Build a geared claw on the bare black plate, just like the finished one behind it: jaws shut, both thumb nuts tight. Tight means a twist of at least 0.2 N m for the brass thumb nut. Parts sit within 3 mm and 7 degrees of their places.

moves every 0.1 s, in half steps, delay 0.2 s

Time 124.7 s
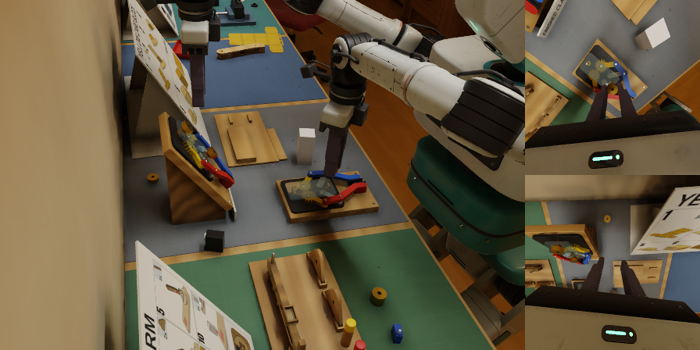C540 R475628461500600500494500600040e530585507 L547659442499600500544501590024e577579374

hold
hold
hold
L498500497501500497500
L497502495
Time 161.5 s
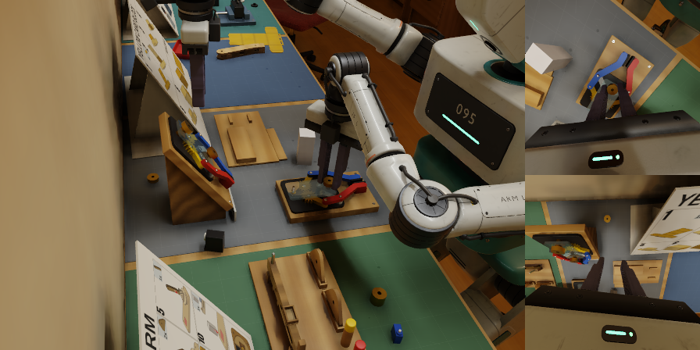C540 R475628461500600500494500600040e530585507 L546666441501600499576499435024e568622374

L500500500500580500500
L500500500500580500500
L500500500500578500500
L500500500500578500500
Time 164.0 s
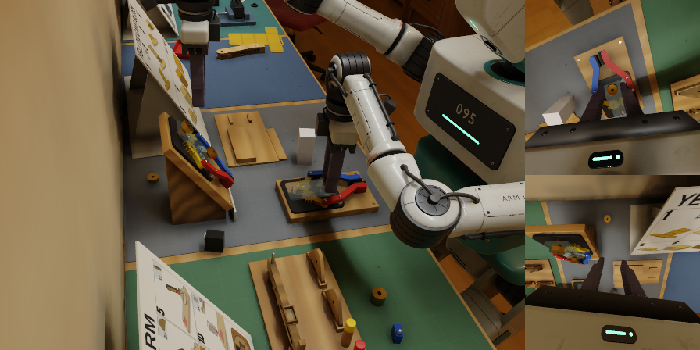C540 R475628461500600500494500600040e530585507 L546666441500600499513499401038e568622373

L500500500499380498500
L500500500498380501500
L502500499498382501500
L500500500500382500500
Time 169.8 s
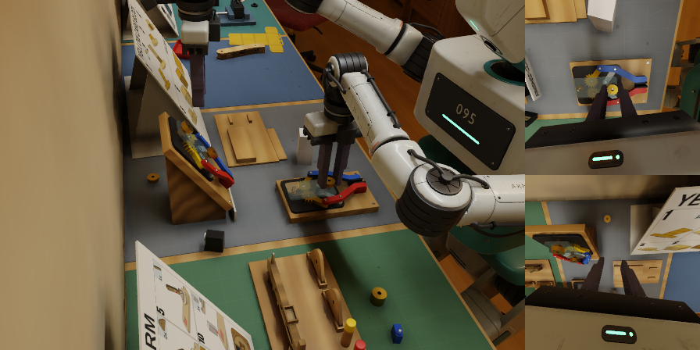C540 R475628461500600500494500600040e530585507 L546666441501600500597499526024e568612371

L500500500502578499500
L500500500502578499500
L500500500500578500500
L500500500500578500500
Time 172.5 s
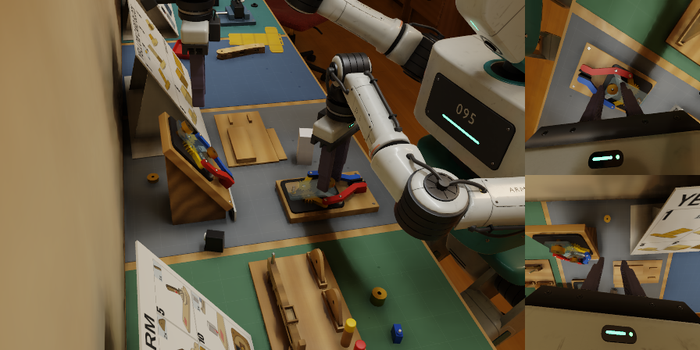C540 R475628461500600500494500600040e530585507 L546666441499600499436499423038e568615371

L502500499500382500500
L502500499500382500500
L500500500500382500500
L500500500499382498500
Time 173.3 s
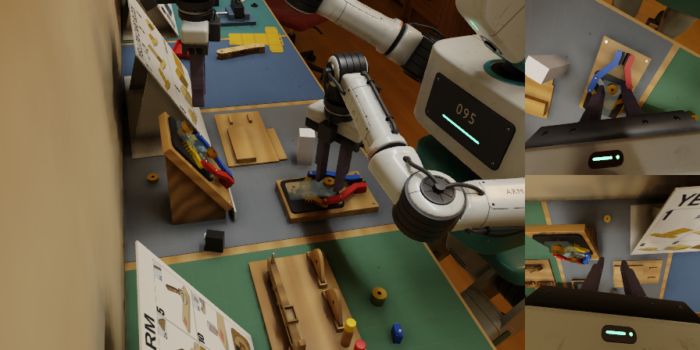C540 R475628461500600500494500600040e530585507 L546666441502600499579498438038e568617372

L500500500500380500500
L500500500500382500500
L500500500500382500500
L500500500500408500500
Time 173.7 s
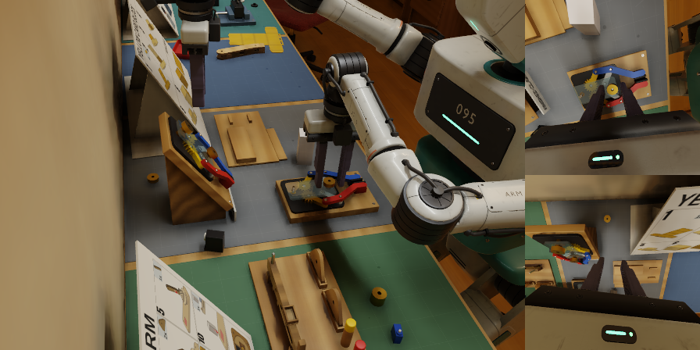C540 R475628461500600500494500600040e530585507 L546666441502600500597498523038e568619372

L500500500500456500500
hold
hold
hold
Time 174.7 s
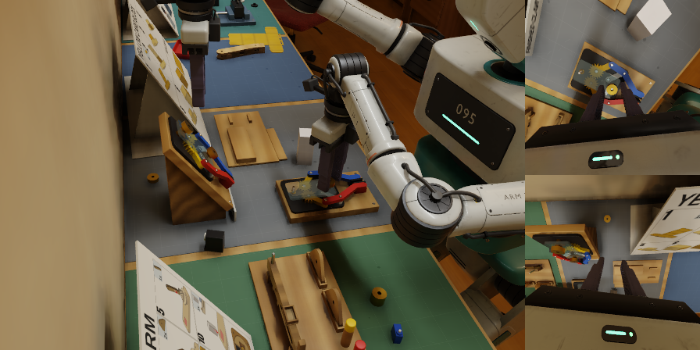C540 R475628461500600500494500600040e530585507 L547666441501600501564498577034e568620372

hold
L500500500500500500496
hold
L500500500500500500496
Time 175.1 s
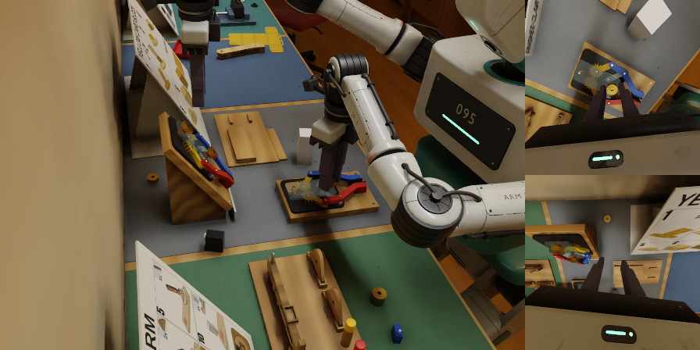C540 R475628461500600500494500600040e530585507 L547666441501600501564499577026e568620372

hold
L501500502500500500496
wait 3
L500500500
hold
hold
L500500500500518500500
L500500500500550500500
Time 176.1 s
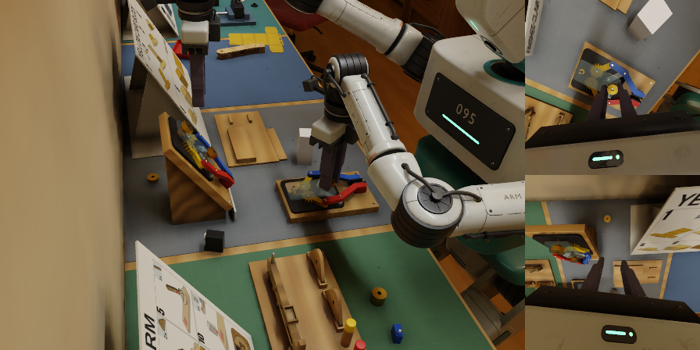C540 R475628461500600500494500600040e530585507 L546666441501600501564499577024e568620372

L500500500499572498500
L500500500499578498500
L500500500500578500500
L500500500502578499500
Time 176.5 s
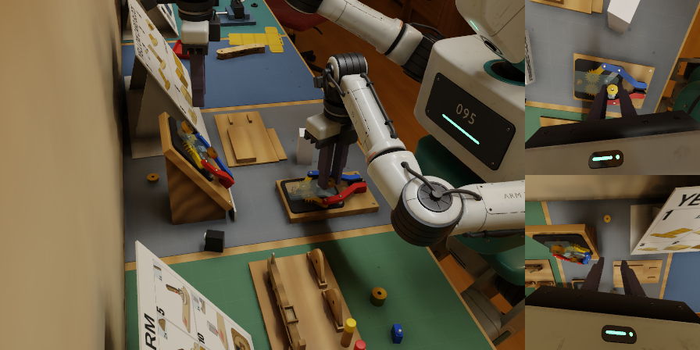C540 R475628461500600500494500600040e530585507 L546666441502600500589498546024e568620372

L500500500502578499500
L500500500500578500500
L500500500500580500500
L500500500500580500500
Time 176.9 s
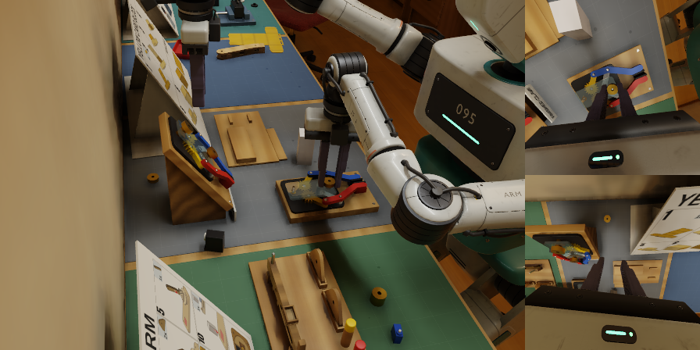C540 R475628461500600500494500600040e530585507 L546666441502600499599498489024e568619373

L500500500502578499500
L500500500502578499500
L500500500500578500500
L500500500500578500500
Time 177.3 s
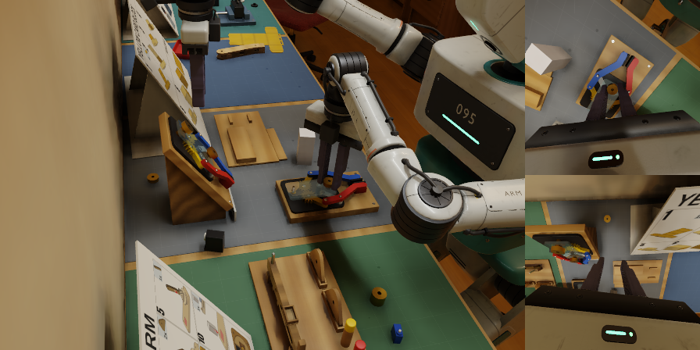C540 R475628461500600500494500600040e530585507 L546666441501600499575498434024e568618373

L500500500500578500500
L500500500500580500500
L500500500500580500500
L500500500500578500500
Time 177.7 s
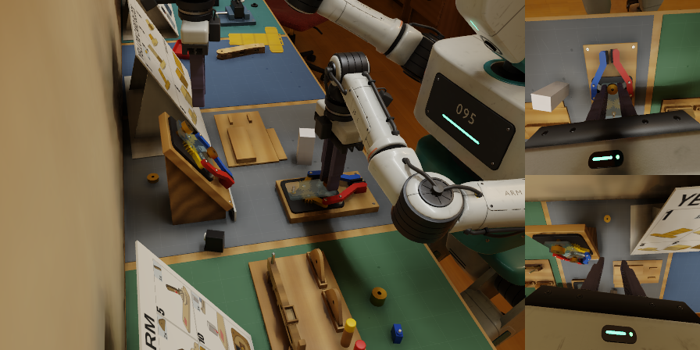C540 R475628461500600500494500600040e530585507 L546666441500600498526498403024e568618373

L500500500500578500500
L500500500500578500500
L500500500500578500500
L500500500500562500500
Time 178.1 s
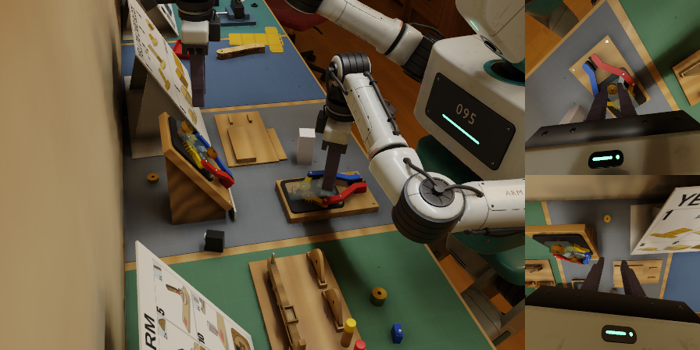C540 R475628461500600500494500600040e530585507 L546666441499600498466498406024e568618372

L500500500500530500500
hold
hold
L500500500500500500515
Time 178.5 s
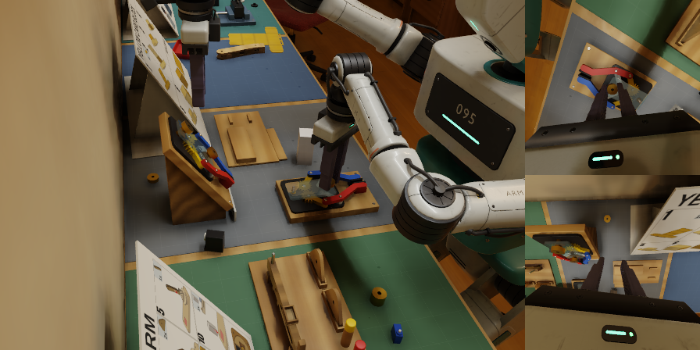C540 R475628461500600500494500600040e530585507 L546666441499600499436498423024e568617372

L500500500500500500514
hold
hold
hold
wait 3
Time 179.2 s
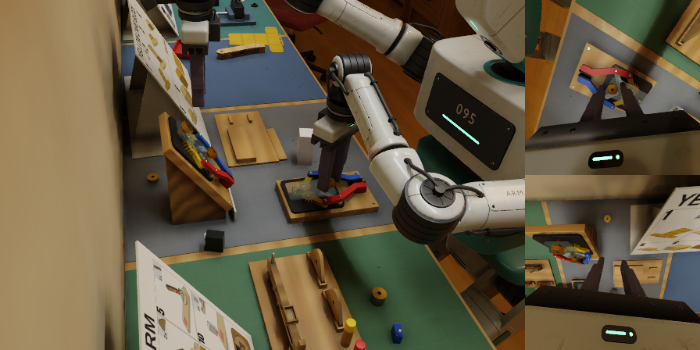C540 R475628461500600500494500600040e530585507 L546666441499600499436498423038e568617372

Le500490496
L500500500501500497500e500484493
L500500500502500496500e501484494
Le500492496
hold
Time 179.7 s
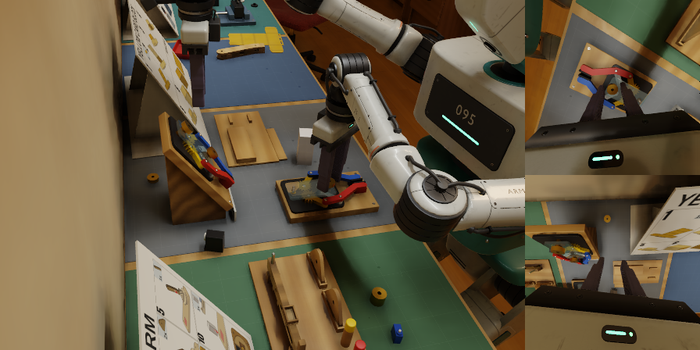C540 R475628461500600500494500600040e530585507 L546666441500600499436499423038e568616371

hold
hold
L500500500500492500500
L500500500500450500500
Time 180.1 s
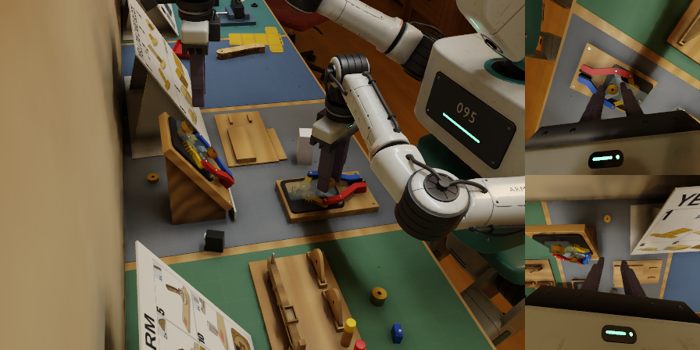C540 R475628461500600500494500600040e530584508 L546666441500600500436500423038e568615371

L500500500500406500500
L502500499500386500500
L503500501500382500500
L500500500500382500500
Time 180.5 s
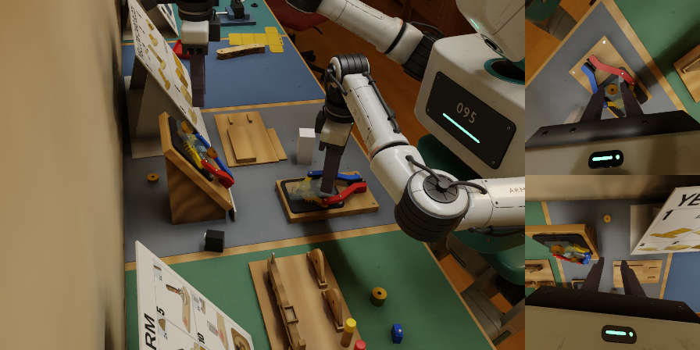C540 R475628461500600500494500600040e530584508 L546666441500600500478500402038e568615371

L498500501499382498500
L498500501499380498500
L500500500500380500500
L500500500498382501500
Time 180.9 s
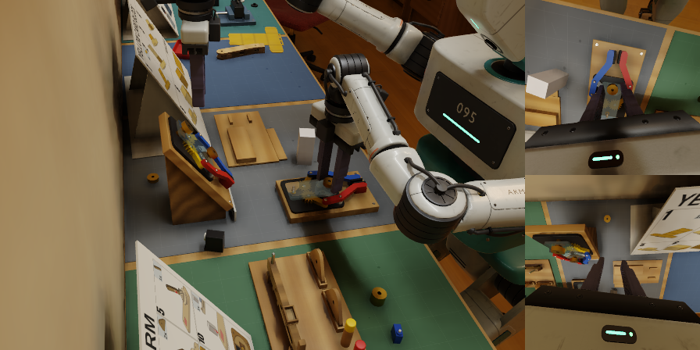C540 R475628461500600500494500600040e530584508 L546666441501600500563499422038e568616371

L500500500498382501500
L500500500500382500500
L502500499500382500500
L500500500500382500500
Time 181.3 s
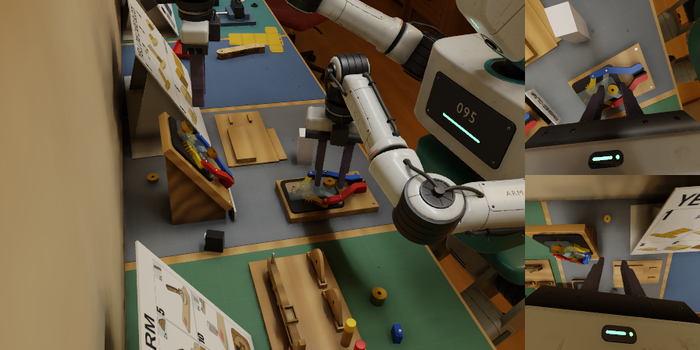C540 R475628461500600500494500600040e530584508 L546666441500600500600500501038e568618372

L501500502500390500500
L500500500500432500500
L500500500500476500500
hold
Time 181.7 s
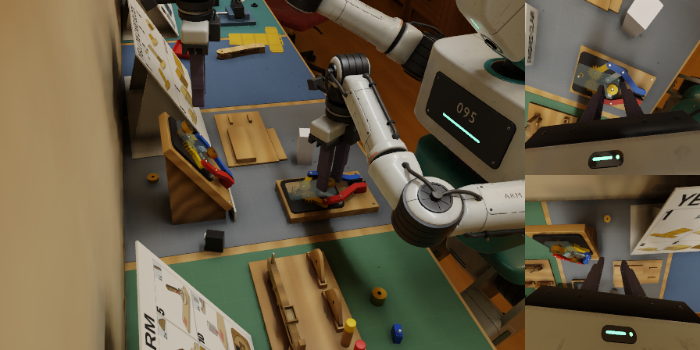C540 R475628461500600500494500600040e530584508 L546666441500600500567500574038e568620372

hold
hold
L500500500500500500496
hold
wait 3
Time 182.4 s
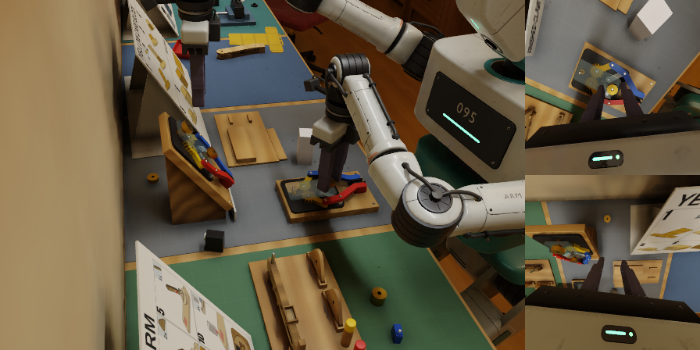C540 R475628461500600500494500600040e530584508 L546666441500600500564500577038e568620372

L500500500500500500496
hold
L500500500500500500496
hold
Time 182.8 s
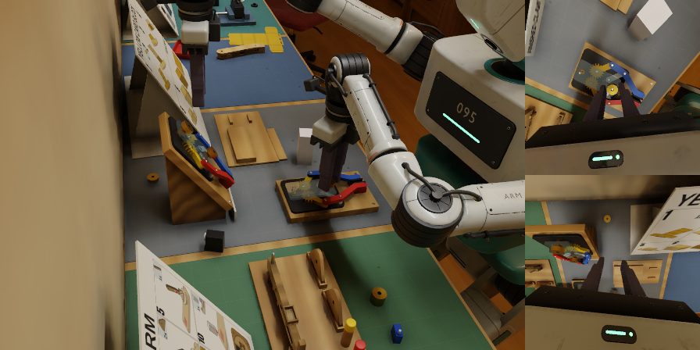C540 R475628461500600500494500600040e530584508 L546666441500600500564500577030e568620372

L500500500500500500496
hold
L500500500502500499496
hold
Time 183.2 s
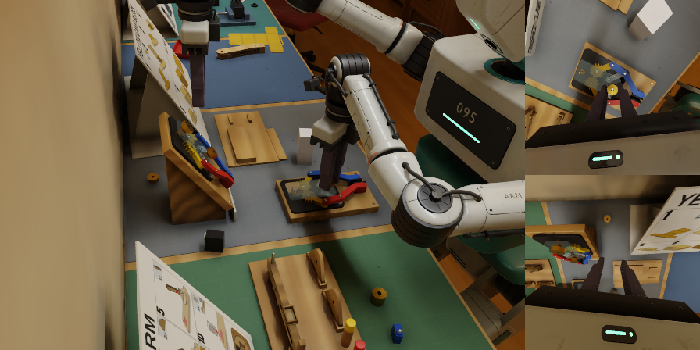C540 R475628461500600500494500600040e530584508 L546666441500600500564500577024e568620372

hold
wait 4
L500500500500518500500
L500500500500550500500
L500500500500572500500
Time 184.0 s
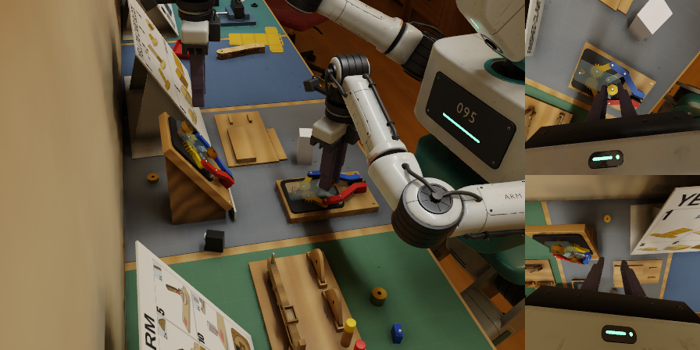C540 R475628461500600500494500600040e530584508 L546666441500600501564500577024e568620372

L500500500500578500500
L500500500500578500500
L500500500500578500500
L500500500500580500500
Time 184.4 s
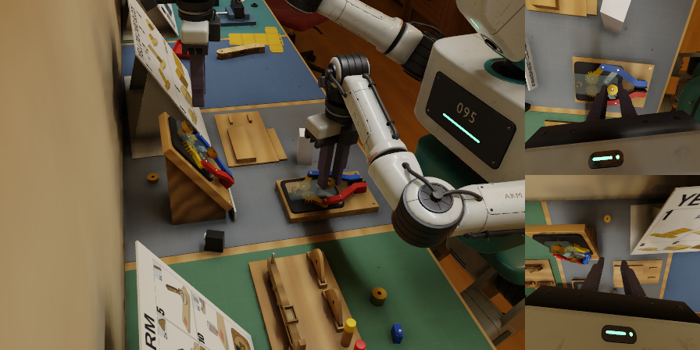C540 R475628461500600500494500600040e530584508 L546666441500600501592500539024e568619372

L500500500500580500500
L500500500500578500500
L500500500500578500500
L500500500500578500500
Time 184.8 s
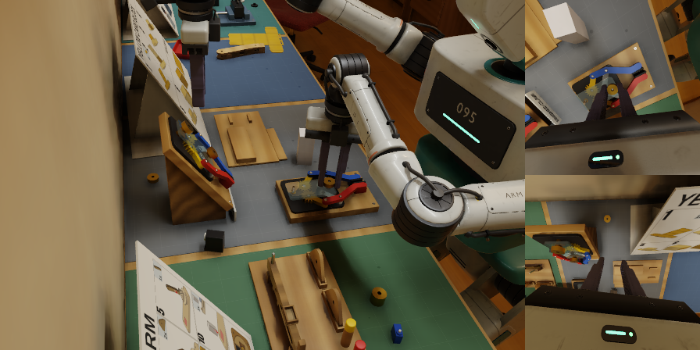C540 R475628461500600500494500600040e530584508 L546666441501600500598500480024e568619372

L500500500500578500500
L500500500500580500500
L500500500500580500500
L500500500500578500500
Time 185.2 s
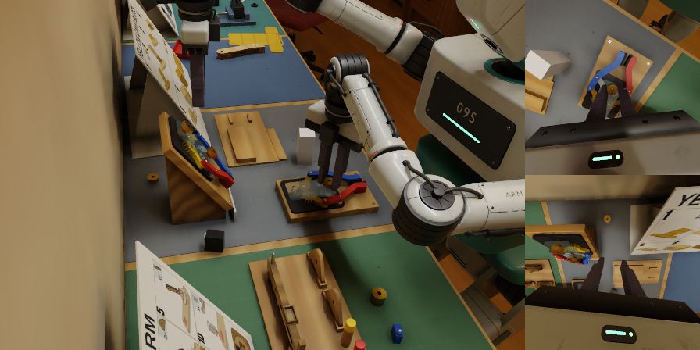C540 R475628461500600500494500600040e530584508 L546666441501600500570500429024e568618372

L500500500500578500500
L500500500500578500500
L500500500500578500500
L500500500500580500500
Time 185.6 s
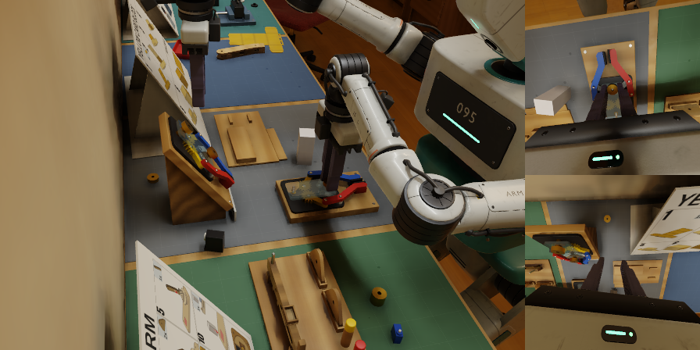C540 R475628461500600500494500600040e530584508 L546666441501600500518500402024e568618372

L500500500502580499500
L500500500502578499500
L500500500500560500500
L500500500500530500500
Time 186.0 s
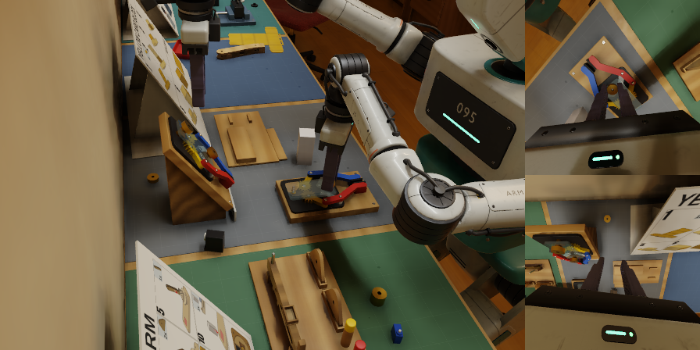C540 R475628461500600500494500600040e530584508 L546666441501600500459500409024e568618372

hold
hold
L500500500500502500515e500522504
L500500500500502500513e500522504
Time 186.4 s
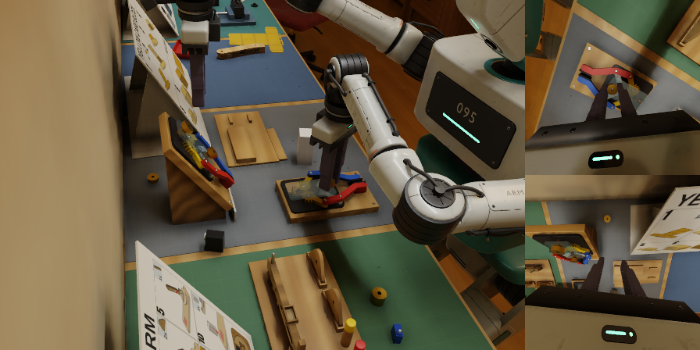C540 R475628461500600500494500600040e530584508 L546666441501600500436500423024e568618372

Le499504503
hold
hold
L500500500
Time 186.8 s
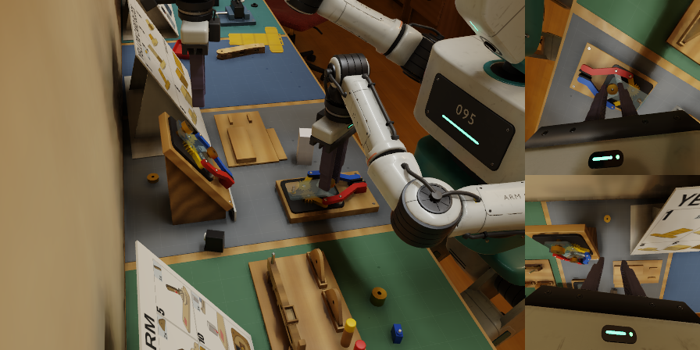C540 R475628461500600500494500600040e530585507 L546666441500600500436500423036e568620372

hold
hold
hold
hold
L500500500500500500496
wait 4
L500500500500500500496
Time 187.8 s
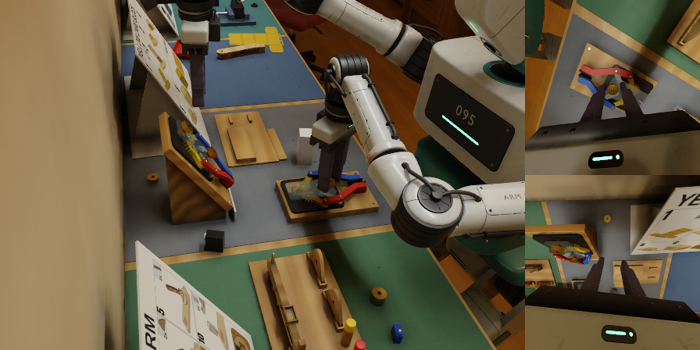C540 R475628461500600500494500600040e530585507 L546666441501600500436500423037e568620372

hold
L500500500500500500496
hold
L500500500500500500496
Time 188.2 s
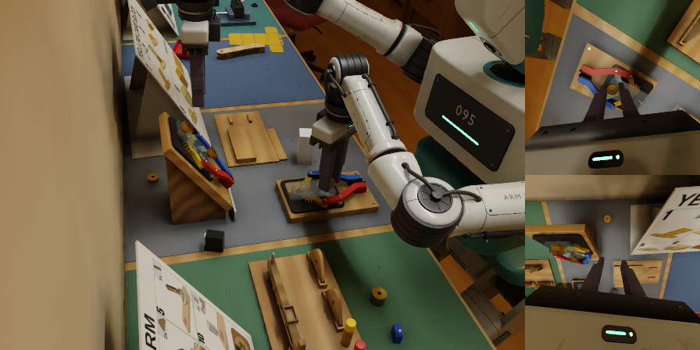C540 R475628461500600500494500600040e530585507 L546666441501600500436500423029e568620372

hold
L500500500500500500496
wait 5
L500500500500500500514
hold
hold
hold
hold
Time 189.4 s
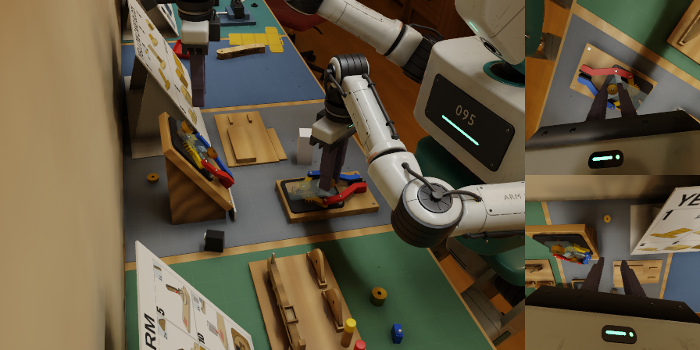C540 R475628461500600500494500600040e530585507 L546666441501600500436500423032e568620372

hold
L500500500500474500500
L500500500500426500500
L500500500500392500500
L500500500500382500500
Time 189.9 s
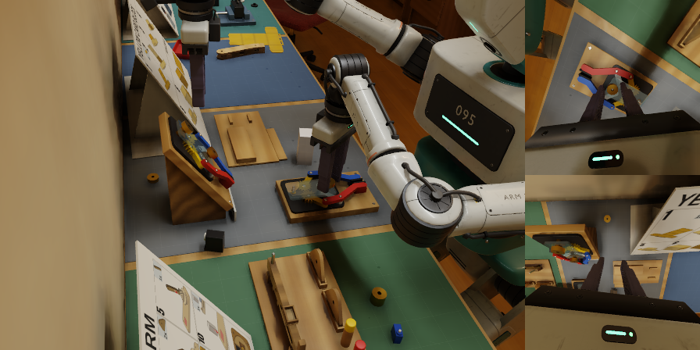C540 R475628461500600500494500600040e530585507 L546666441501600500442500419038e568620372

L500500500500382500500
L501500502499382498500
L501500502499382498500
L500500500498382501500
